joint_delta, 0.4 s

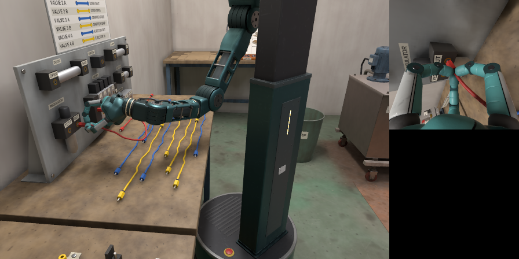R joints -97 31 70 -96 -55 -80, 180 640 937, 54 71 -46, -50 -17 -85, 6, tips 0 -11 134, 10 6 135, -10 6 134. Torso joints 610. Base. Camera -690 864 1290, 71 -56 -42, -62 -78 -2

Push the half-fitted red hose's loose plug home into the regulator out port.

R511513478496509512505t500498503i502501502m498501503 B500500500
